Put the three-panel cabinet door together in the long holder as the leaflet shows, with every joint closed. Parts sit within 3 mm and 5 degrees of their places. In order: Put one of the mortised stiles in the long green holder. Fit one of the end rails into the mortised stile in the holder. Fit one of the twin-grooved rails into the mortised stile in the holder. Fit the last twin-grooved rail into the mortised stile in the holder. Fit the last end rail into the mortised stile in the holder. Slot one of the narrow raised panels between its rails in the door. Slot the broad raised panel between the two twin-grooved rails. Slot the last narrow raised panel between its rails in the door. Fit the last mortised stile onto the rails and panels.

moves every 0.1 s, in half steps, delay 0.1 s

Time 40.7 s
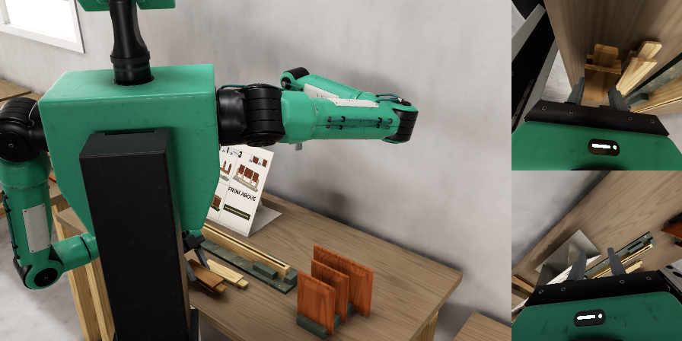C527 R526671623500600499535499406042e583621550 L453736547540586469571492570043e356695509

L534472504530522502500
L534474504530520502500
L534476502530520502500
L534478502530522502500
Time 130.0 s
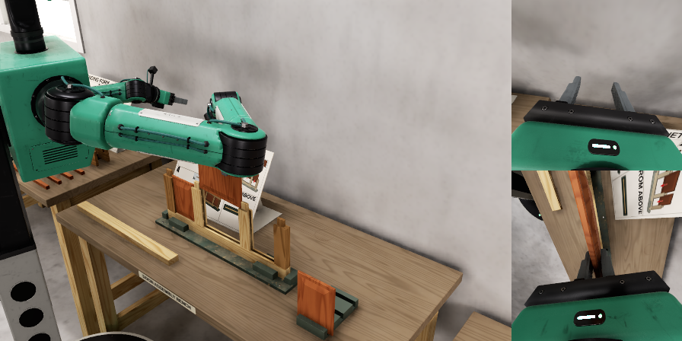C527 R473675587497600503567500574016e487612493 L419666732561542567574499433060e293653702

R498508500
R498506498
R498504498
hold
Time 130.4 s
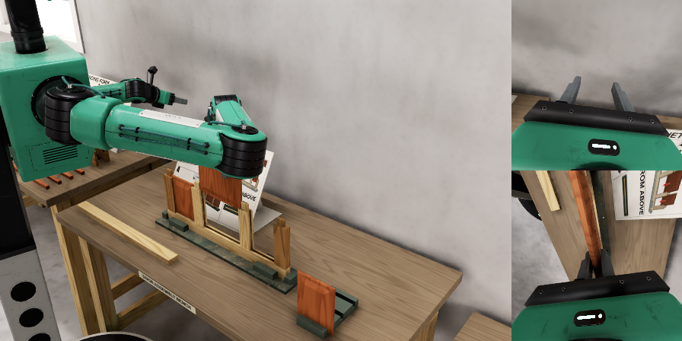C527 R473677587497600503567500574016e487613493 L419666732561542567574499433060e293653702

R498498498
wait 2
R496506498498498498500
R496516498497498496500
R496534500497498496500
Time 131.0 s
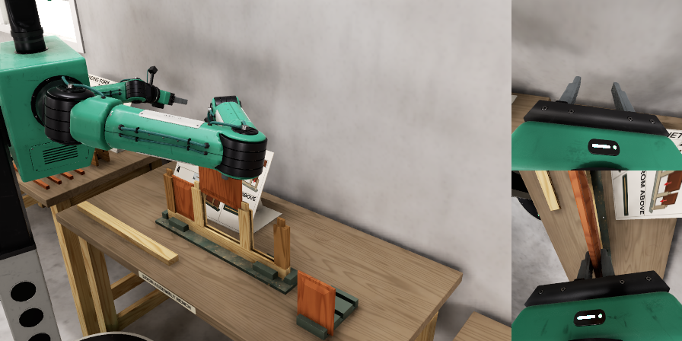C527 R473678587498600502567500574016e487614494 L419666732561542567574499433060e293653702

R496548500496500498500
R498560498498500500500e496524514
R498566498e495526509
R498568498e495528509
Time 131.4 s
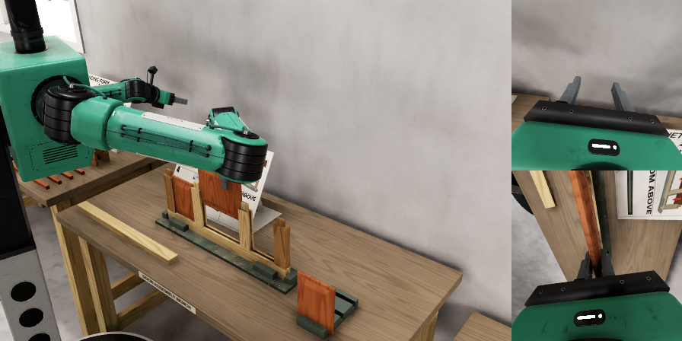C527 R473690587500600500567500575016e487620497 L419666732561542567574499433060e293652701

R498568498
R500560498
R500552496
R498536496
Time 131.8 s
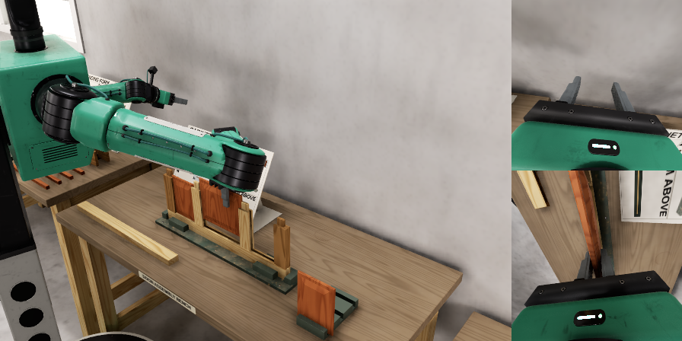C527 R473705587500600500567500575016e485626498 L419667732561542567574499433060e293652701

R498522496
R498514496
R500512496
R500508496
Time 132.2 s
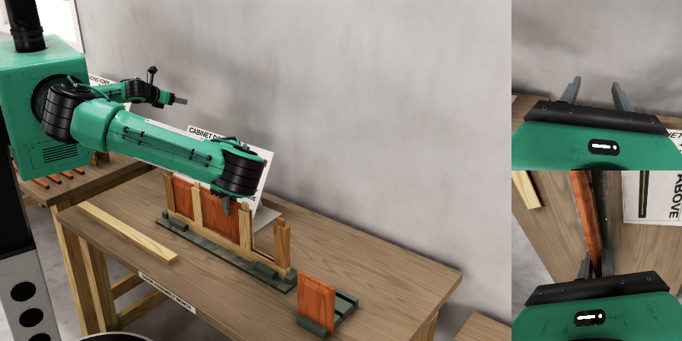C527 R473710587500600501567500575016e485628498 L419666732561542567574499433060e293652701

hold
hold
R498500496498500498520
hold
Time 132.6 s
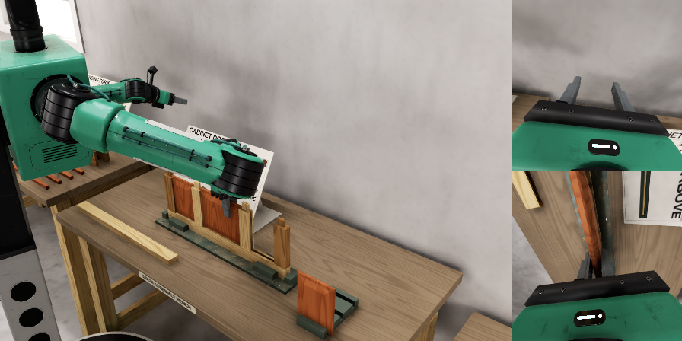C527 R473711587500600500567500575017e485629498 L419666732561542567574499433060e293652701

R498498498
hold
R498494500
R500470500
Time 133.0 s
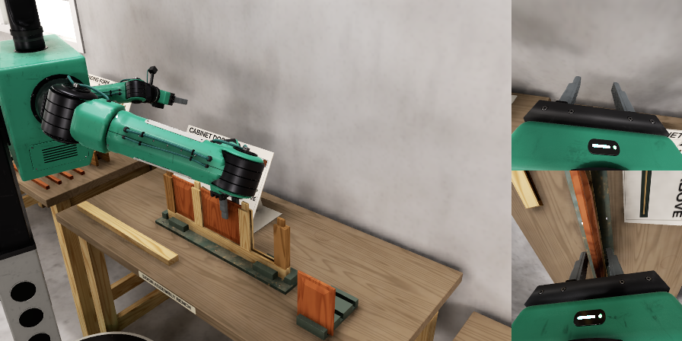C527 R473711587500600500567500575036e485628499 L419666732561542567574499433060e293652701

R500440498
R503416492500500500505e510458487
R506406483e509450479
R523418460e501450454
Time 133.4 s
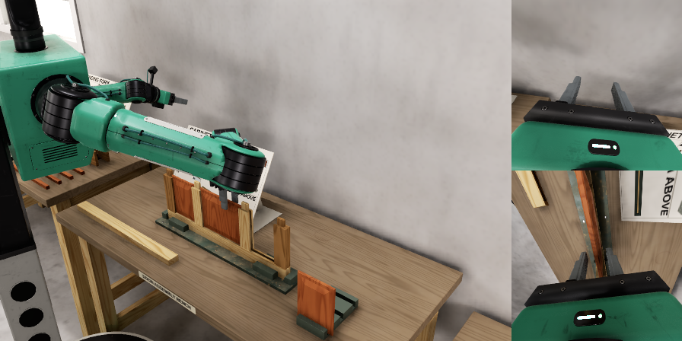C527 R473698586501600500567500575041e486620495 L419666732561542567574499433060e293653701

R542440436500500502497
R554468420
R555490410
R555504408
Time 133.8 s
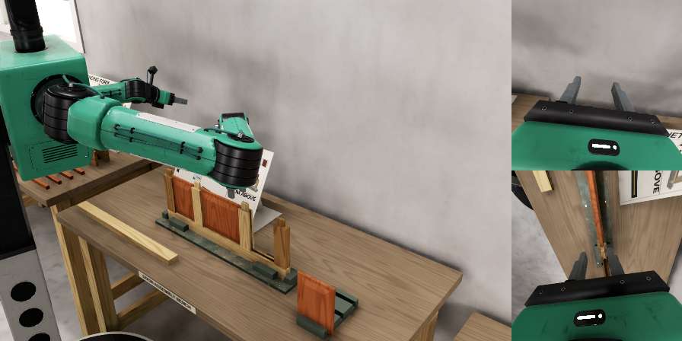C527 R481687575500600500567500575038e484614483 L419666732561542567574499433060e293653701

R557506410
R559506414
R560506417e470480444
R561508413
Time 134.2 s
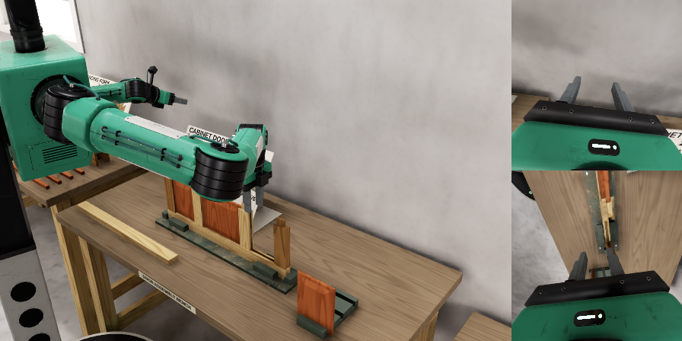C527 R495688553500600500566500575038e475610463 L419666732561542567574499433060e293653701

R561506411500500498500
R561506409
R559506410
R559506414
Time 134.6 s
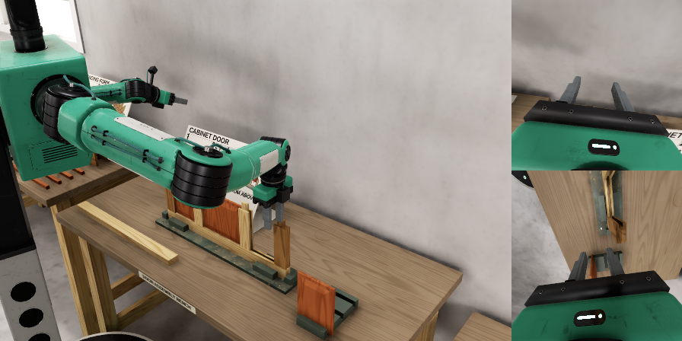C527 R507690536500600500566500575038e469608455 L419666732561542567574499433060e293652701

R559504414
R559506414
R559510414
R556516416
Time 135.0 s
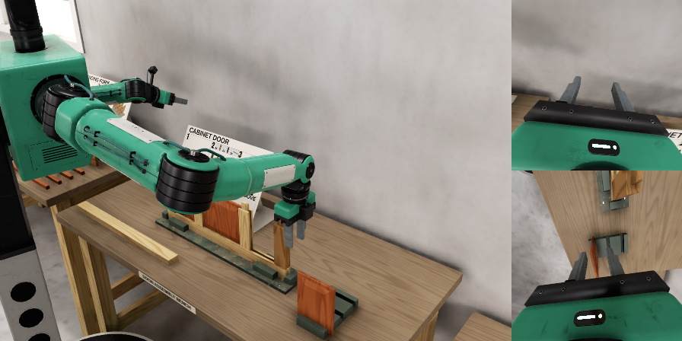C527 R522692515500600500566500575038e463607448 L419666732561542567574499433060e293653701

R549524423e498498498
R532530447
R515530476
R501520492
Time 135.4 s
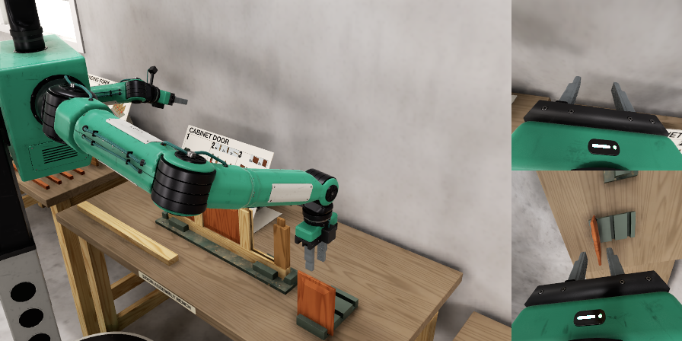C527 R531698501500600500567500575038e463607448 L419666731561542567574500433060e293653701

R498506500
hold
hold
hold
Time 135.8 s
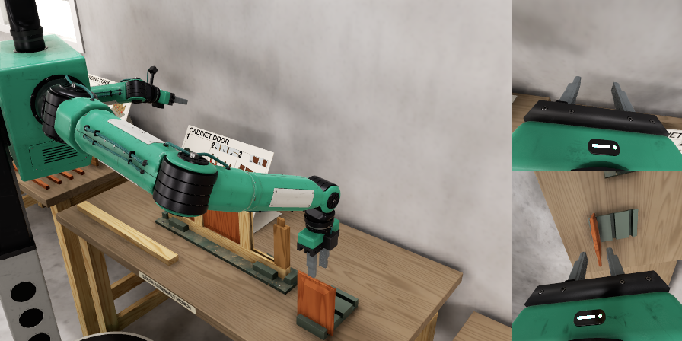C527 R531700501500600500566500575038e463608449 L419666731561542567574499433060e293653701

hold
R498496502
hold
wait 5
R494522503
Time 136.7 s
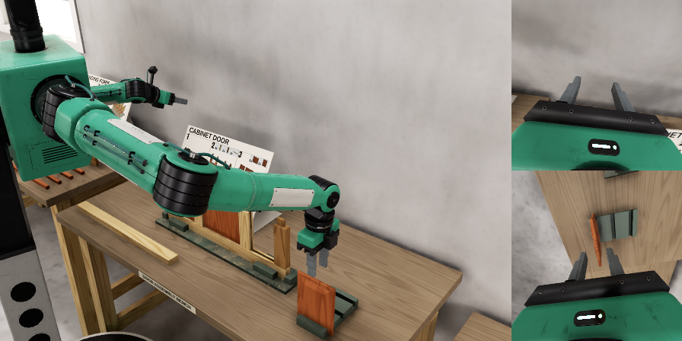C527 R531700501500600500566500575038e464608449 L419666731561542567574500433060e293653701

R491546505
R494554503
R498548502
R496544498
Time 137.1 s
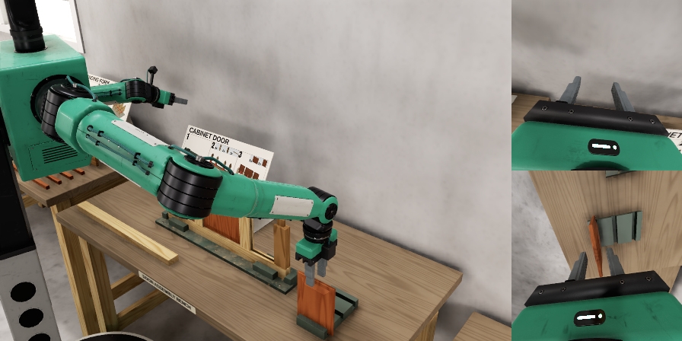C527 R530709502500600500566500575038e465610451 L419666732561542567574499433060e293653701

R496542498
R496538500
R496532500
R498518500
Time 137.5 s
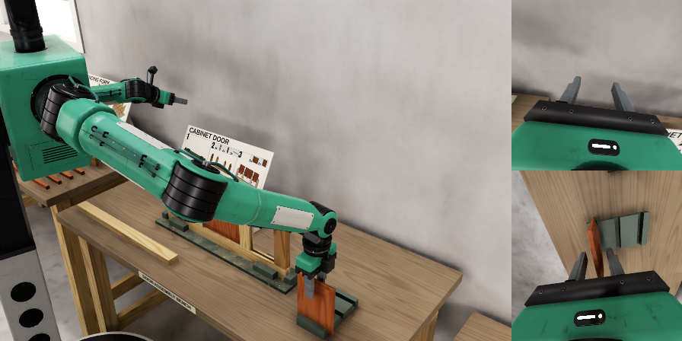C527 R530719502500600500566500575038e467615454 L419666731561542567574499433060e293653701

hold
hold
hold
R496498500500500500462
hold
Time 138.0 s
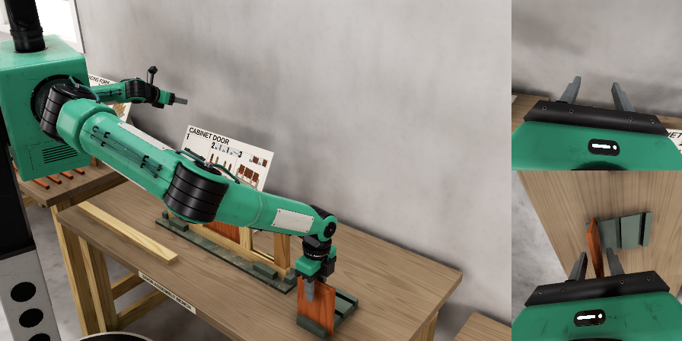C527 R530720502500600500566500575038e467615454 L419666731561542567574499433060e293653701

hold
R498498500
hold
hold
R498472500
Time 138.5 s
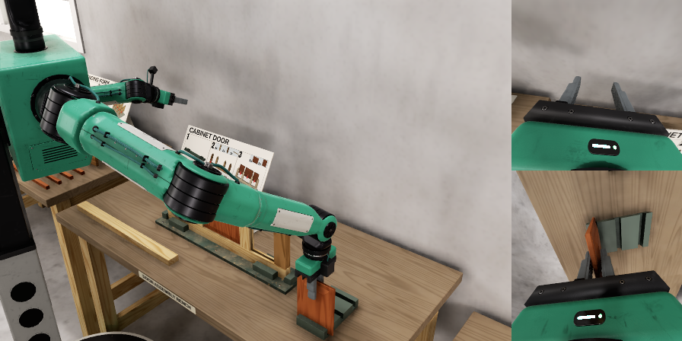C527 R530720502500600500566500575015e467615454 L419666732561542567575499433060e293653701

R500442502
R500414502
R496398503
R498392504
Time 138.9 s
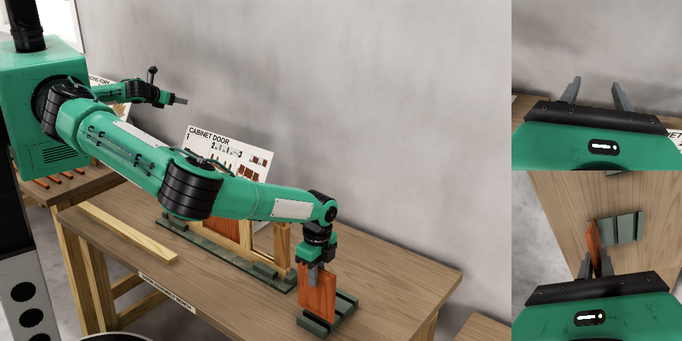C527 R530704502500600500566500575015e464609449 L419666731561542568575500433060e293653701

R497396506e488466482
R488404517
R478412536
R467432557
